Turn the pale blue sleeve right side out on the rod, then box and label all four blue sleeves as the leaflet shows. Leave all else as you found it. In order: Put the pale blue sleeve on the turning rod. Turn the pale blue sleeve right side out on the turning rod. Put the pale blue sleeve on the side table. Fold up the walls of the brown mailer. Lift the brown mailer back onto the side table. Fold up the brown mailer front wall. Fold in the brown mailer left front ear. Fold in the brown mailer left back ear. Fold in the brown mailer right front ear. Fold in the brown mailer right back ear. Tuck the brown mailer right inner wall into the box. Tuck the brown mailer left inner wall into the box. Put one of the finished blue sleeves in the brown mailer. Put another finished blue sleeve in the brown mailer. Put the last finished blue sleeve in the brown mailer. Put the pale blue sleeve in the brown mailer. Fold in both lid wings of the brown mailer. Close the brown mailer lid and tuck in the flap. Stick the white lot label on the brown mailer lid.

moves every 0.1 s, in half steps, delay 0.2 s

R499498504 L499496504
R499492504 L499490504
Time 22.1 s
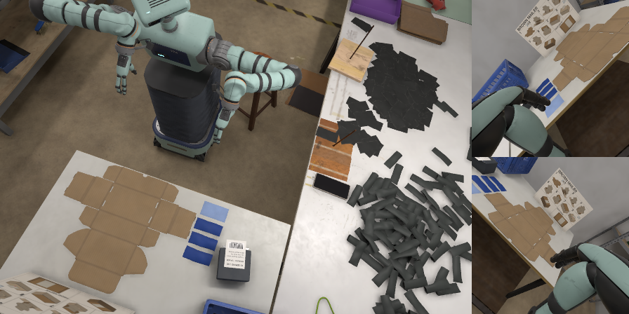C565 R422740434500600502467502405081t513490603i518589604m503589605e356695474 L510757396499600501530500595081t513510603i518411604m503410605e578737453

R499480506498500500500e502480511 L501478504498500500500e501474506
R499466506e504460519 L501464506e501450515
R500452508e508448522 L500452508e502430519
R500446508e508446522 L500446508e498422518
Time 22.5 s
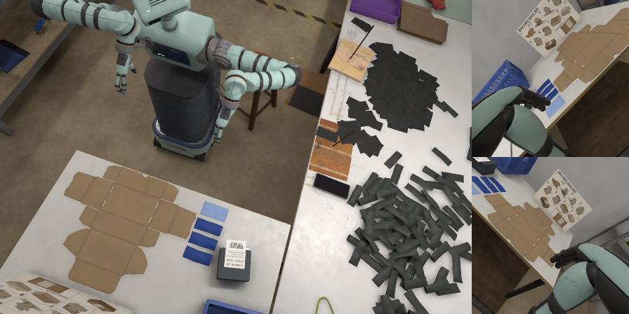C565 R422736434500600501467501405081t513490603i518589604m503589605e356690477 L510752396499600500530500595081t513510603i518411604m503410605e579732455

R499446504e508448520 L499446504e498420518
R498456500e507454516 L498454502e498424518
R498462500498500500500e505458513 L498462502e498430518
R498462502e503460513 L498460502e498430518
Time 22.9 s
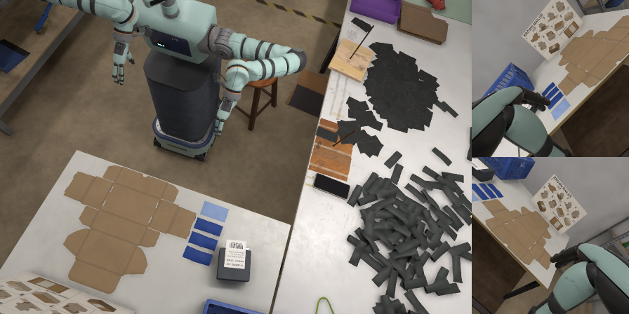C565 R422725435500600501467501405081t513490603i518589604m503589605e358678482 L510742397499600500530500595081t513510603i518411604m503410605e578715458

R497462503e504460511 L499460504498500502500e496428518
R497458503e506456511 L499458504e493416521
R500454502500500500500e507452514 L499454504500500500500e489404522
R498458502e508456512 L500456502e485402521
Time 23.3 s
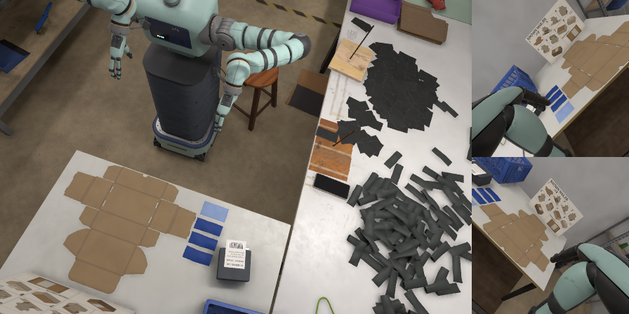C565 R422716435500600501467501405081t513490603i518589604m503589605e359668486 L510733397499600499530501595081t513510603i518411604m503410605e578699462

R498462502e506458509 L500458502e481402523
R498460500e506458509 L500458502e477398524
R496458499e506458511 L500458502e473398523
R498464502500500500500e504460509 L498462502500500500500e470406516
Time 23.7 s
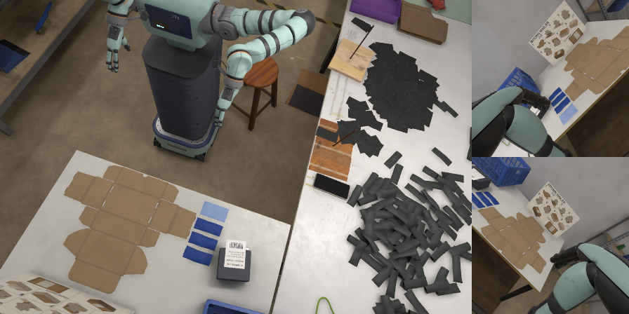C565 R422708434500600501467501406081t513490603i518589604m503589605e361658488 L510724397499600500530500595081t513510603i518411604m503410605e574677468

R498474502e505464505 L498472502e469416510
Re502478500 L498486500500500500500e476444505
R498496500500500498500 Le488478499
L500498502
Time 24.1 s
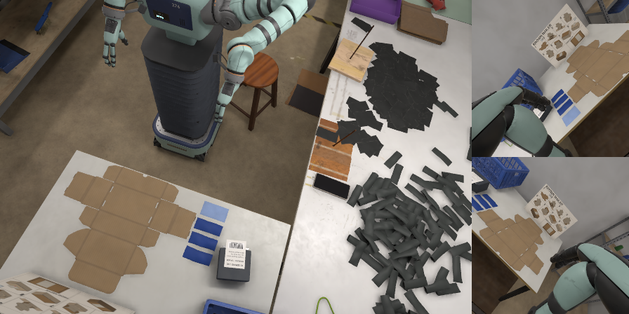C565 R422702434500600501467501406081t513490603i518589604m503589605e361651490 L510719396499600500530500595081t513510603i518411604m503410605e569662470

R498496502500500500500 L500496502
R499494504
hold
B502502503
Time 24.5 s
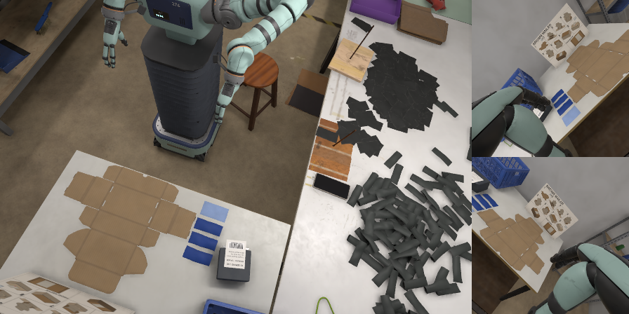C565 R422703433500600502467502406081t513490603i518589604m503589605e361651490 L510720396499600500530500595081t513510603i518411604m503410605e568660470

B508509511
B515518523
B522527534
B528535543
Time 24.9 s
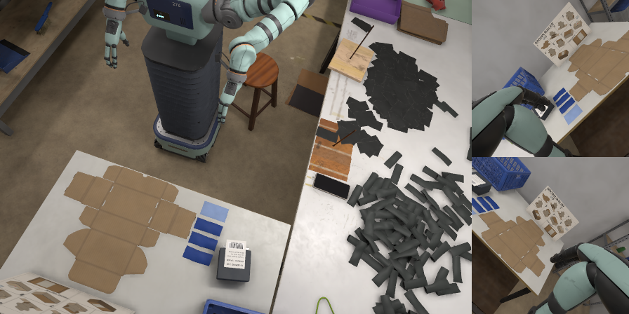C565 R426702430501600501471502404081t513490603i518589604m503589605e366651482 L516718395500600500527501596081t513510603i518411604m503410605e572659470

B533541550
B537546556
B539550561
B540550562
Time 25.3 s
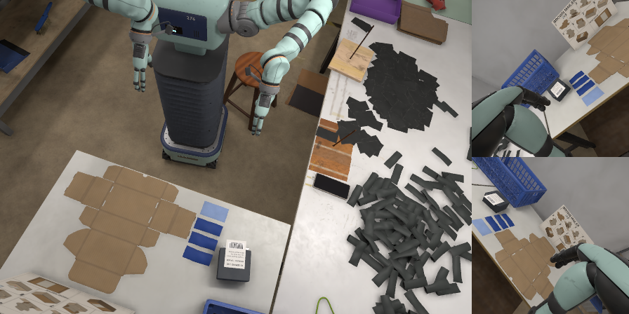C565 R451703408500600502483502401081t513490603i518589604m503589605e380651459 L545719386499600500514500599081t513510603i518411604m503410605e587660469

B540550562
B538548560
B535545555
B531539548
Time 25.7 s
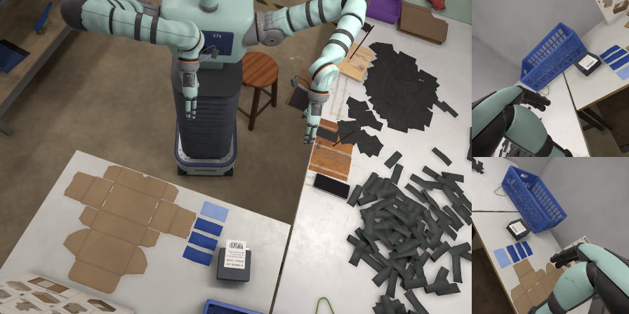C565 R496703384499600502504502400081t513490603i518589604m503589605e419651414 L592719381499600500493500600081t513510603i518411604m503410605e619660472

B526532539
B519524529
B512515519
hold
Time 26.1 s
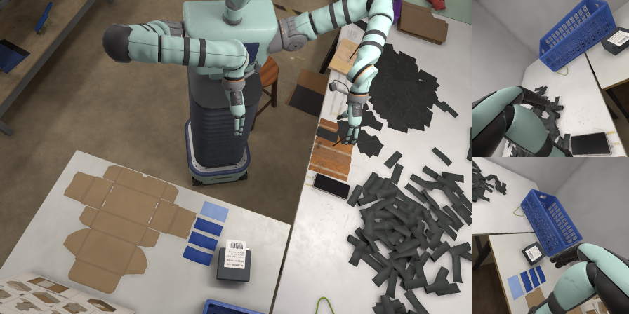C565 R525703374499600502516502401081t513490603i518589604m503589605e443650395 L620720383499600500481500598081t513510603i518411604m503410605e635660477

hold
hold
hold
hold
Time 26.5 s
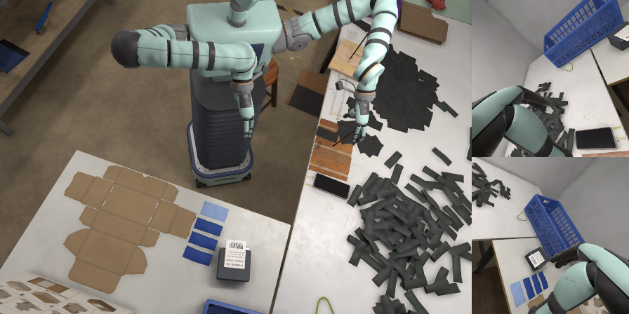C565 R526702374499600502518502402081t513490603i518589604m503589605e446651393 L621719385499600500480500598081t513510603i518411604m503410605e636659477

hold
hold
hold
hold
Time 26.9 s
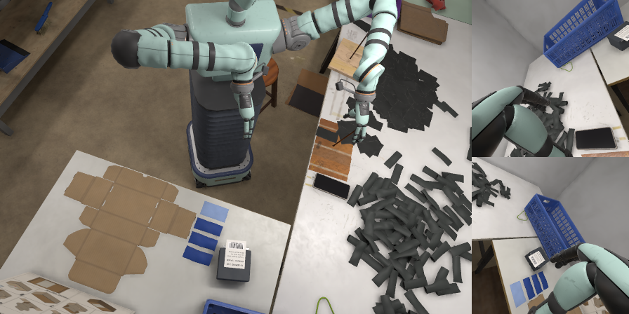C565 R527703374499600502518502402081t513490603i518589604m503589605e447651393 L623720384499600500480500598081t513510603i518411604m503410605e636660477

hold
R490536478500508500500t500502501i500498501m500497500
R483576454500518500500t500505501i500497501m500498500
R479590446498522500500t500517504i500490503m500494501
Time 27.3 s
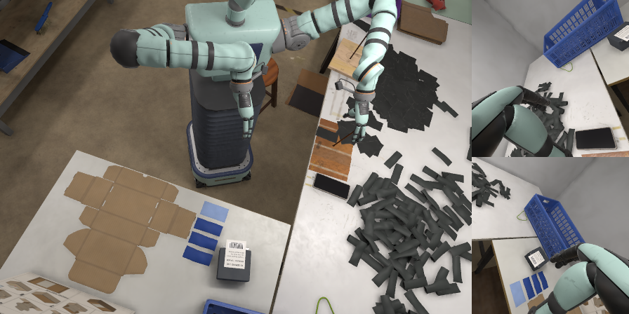C565 R526706372499600502515502401081t513490603i518589604m503589605e447652392 L622719385499600500480500598081t513510603i518411604m503410605e636660477

R474588448498520500500t500502501i500497501m500496500
R476584448498520500500t500503500i500497500m500496500
R479582446498522500500t500501499i500497499m500496500
R477580446498522500500t500501499i500493499m500496500
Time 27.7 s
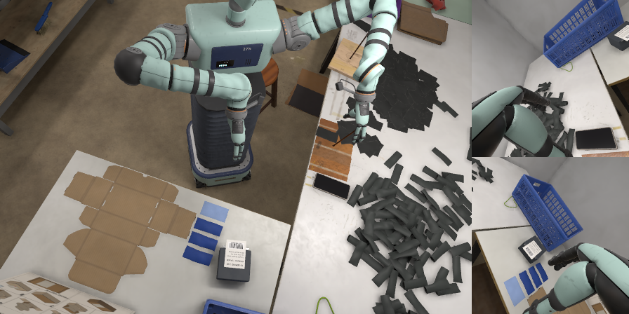C565 R522726359499600502499502400072t513498606i518582606m503583605e448661385 L622719384499600500480500598081t513510603i518411604m503410605e636660477

R474582448498520500500t500503499i500496499m500493500
R472582449498520500500i500497500m500496500
R472584447498520500500t500505500i500495500m500494500
R476584450496520499500t500505500m500495500
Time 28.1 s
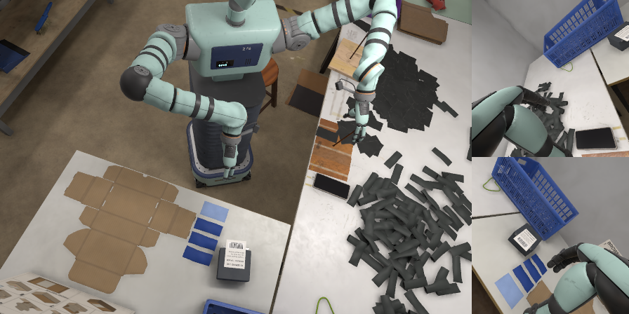C565 R517742349499600501485501401063t513501605i518576605m504578606e450669381 L622719384499600500480500598081t513510603i518411604m503410605e636660477

R481586455497516497500t500507500i500494500m500493500
R483592464498512498500t500510500i500495500
R483594472498510500500t500506500i500493500m500493500
R487594475t500508500
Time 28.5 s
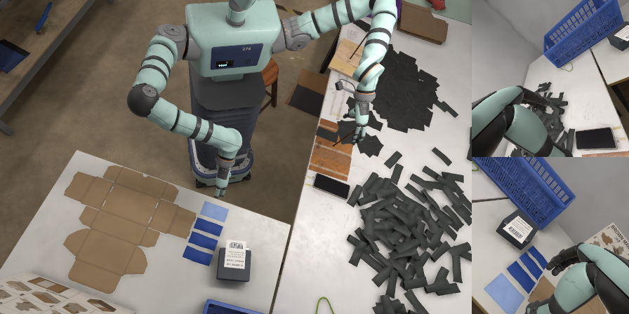C565 R513762338500600501472501404050t513508605i518570605m504571606e452682376 L622719384499600500480500598081t513510603i518411604m503410605e636660477

R489596475498502500500i500493500m500493500e512580492
R490598479t500509500m500494500
R491590484t500504500i500495500m500494500
R493554492t500504500i500495500m500494500
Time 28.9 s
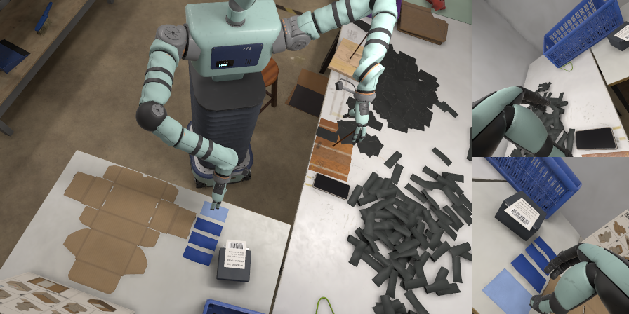C565 R510783332499600501469501405034t513516605i518562605m504563606e455697374 L622719384499600500480500598081t513510603i518411604m503410605e636660477

R496518499t500506499i500495499m500497499
Rt501517495i500489497m500494498
Rt500502500i500498500m500498500
Rt501506498i500496499m500496499
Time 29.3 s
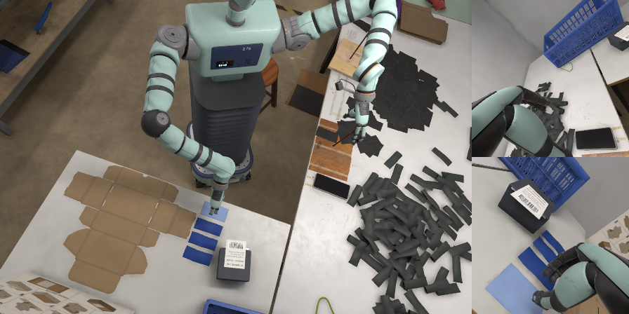C565 R509794330500600500469500405020t513523604i518556605m504557605e457707374 L622719384499600500480500598081t513510603i518411604m503410605e636659477

Rt499492502i500505502m500501501
R498494502i500504501
hold
Ri500501500m500501500
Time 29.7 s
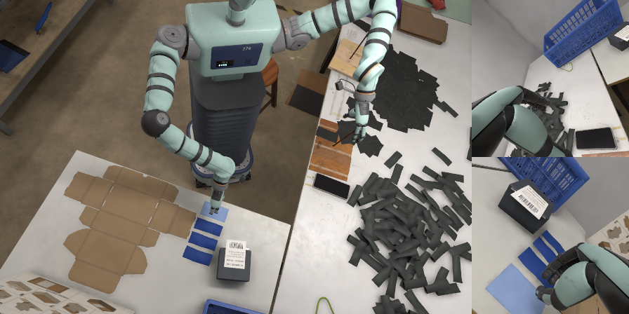C565 R509793330500600500469500405017t513525604i518555605m504555605e457707374 L622719384499600500480500598081t513510603i518411604m503410605e636659477

R498496502
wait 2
R496532501500502500500e516518499
R494564499e524538503
R497560497e522542505
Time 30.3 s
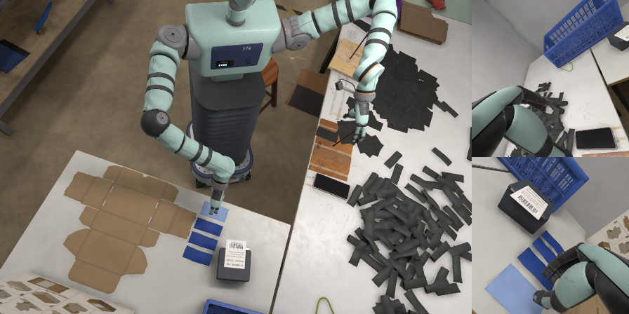C565 R509794330500600500469500405021t512522604i518556605m504556605e458708374 L622719384499600500480500598081t513510603i518411604m503410605e636660477

R497544497e520528504
R496536499e520520504
R498526500e516518503
R498514502e507514504
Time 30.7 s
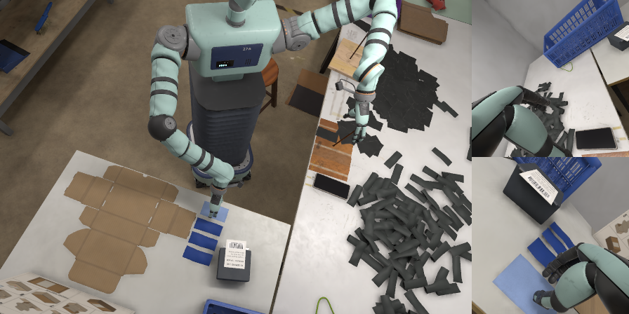C565 R509806329499600500468500405021t512522604i518556605m504556605e462714374 L622719384499600500480500598081t513510603i518411604m503410605e636660477

Re504506501
hold
hold
hold
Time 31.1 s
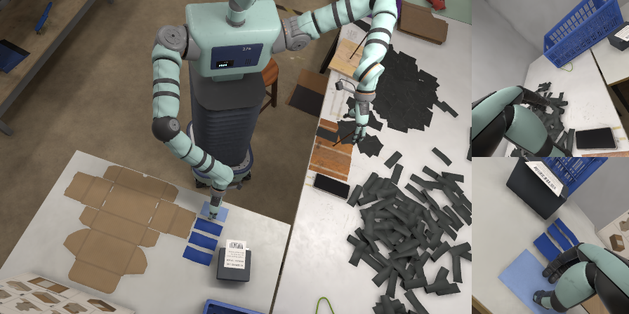C565 R509810329500600500468500405021t512522604i518556605m504556605e464716375 L622719384499600500480500598081t513510603i518411604m503410605e636660478

R498498502
hold
R498500502
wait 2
R498500502
Rt501500500
hold
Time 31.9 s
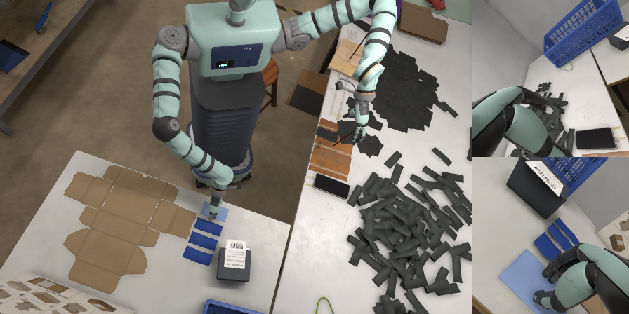C565 R509811329500600500468500405021t513522604i518556605m504556605e464716375 L622719384499600500480500598081t513510603i518411604m503410605e636660477

hold
Rt500505500i500495500m500495500
hold
R498498502i500495500m500495500
Rt500504500i500495500m500495500
Rt500504500i500495500m500495500
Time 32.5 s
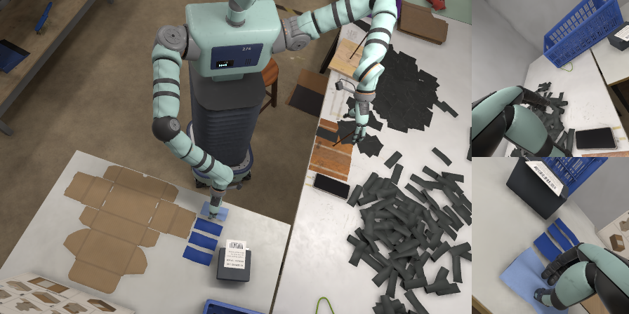C565 R509810329500600500468500405013t513526604i518552605m504552605e464716375 L622719384499600500480500598081t513510603i518411604m503410605e636660477

Rt500504500i500495500m500495500
Rt500505500i500494500m500495500
Rt500505500i500494500m500495500
Rt500505500i500494499m500495500
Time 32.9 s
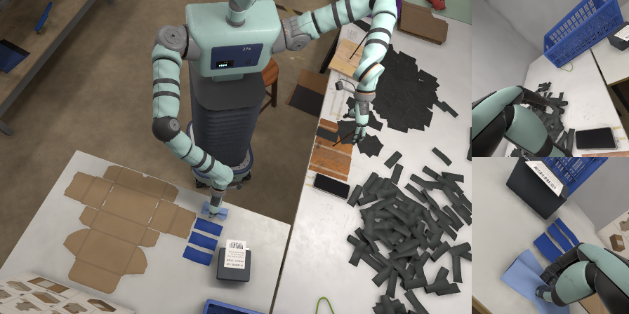C565 R509810329500600500468500405003t513530605i518546606m504546605e464716375 L622719384499600500480500598081t513510603i518411604m503410605e636660477

Rt500506500i500494498m500494500
Rt500507499
Rt500508498i499493498m500497499
R498490502t501512496i499491497m500496498
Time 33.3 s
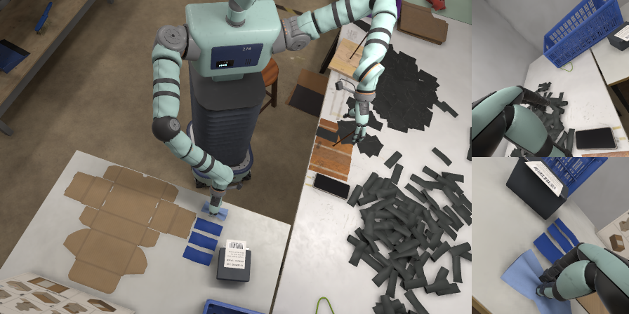C565 R509810329500600500468500405000t512531606i518543606m503541607e464716375 L622719384499600500480500598081t513510603i518411604m503410605e636660477

R498474502
R499458504t501513496
R500446508i498492497m501496498
R501434515
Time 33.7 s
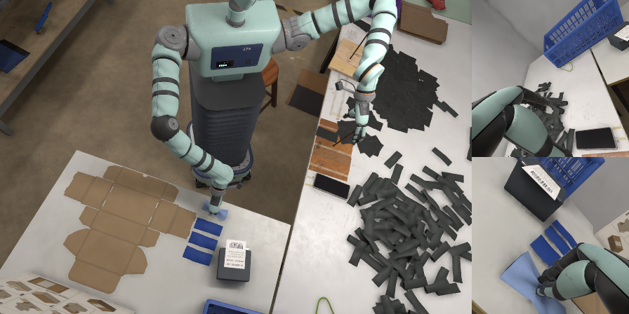C565 R509806329500600500468500405000t513531606i519541605m503540606e463712374 L622719384499600500480500598081t513510603i518411604m503410605e636660477

R502422521
R505414524
R509410526
R508428522
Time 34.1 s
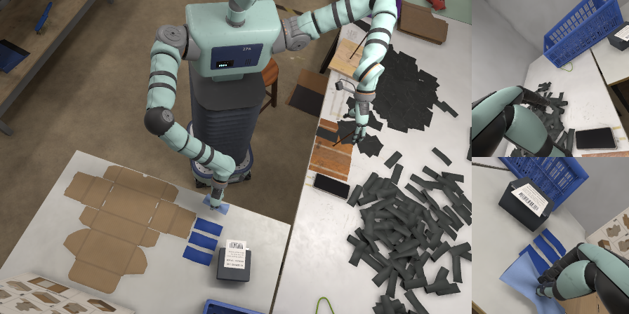C565 R510790333500600500468500405000t513531606i519541605m504540606e460699373 L622719384499600500480500598081t513510603i518411604m503410605e636660478

R502466511
R499490504
hold
hold
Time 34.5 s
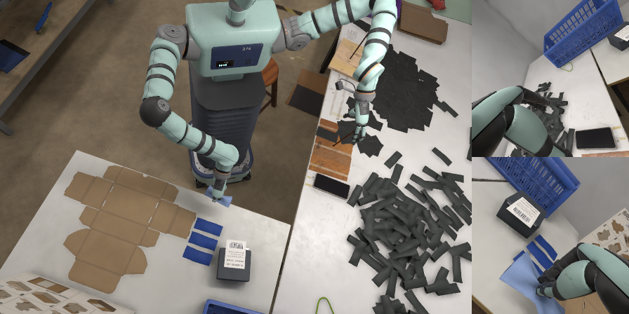C565 R511781336500600500468500405000t513531606i519541605m504540606e459692374 L622719384499600500480500598081t513510603i518411604m503410605e636660477

hold
R503474513500486500500
R509452526500470500500
R510446531500464498500
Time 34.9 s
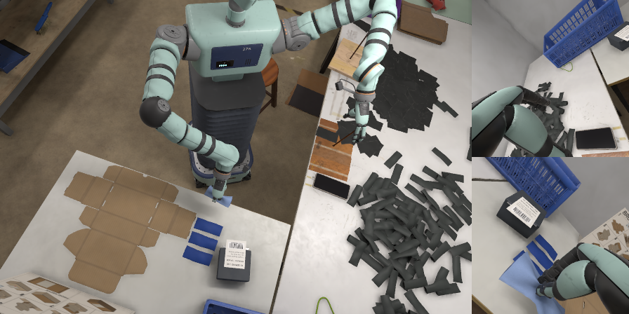C565 R511780336500600500469500405000t513531606i519541605m504540606e459692374 L622719384499600500480500598081t513510603i518411604m503410605e636660477

R510446531500464498500
R510444531500464500500
R510446531500462500500
R508448528502464500500
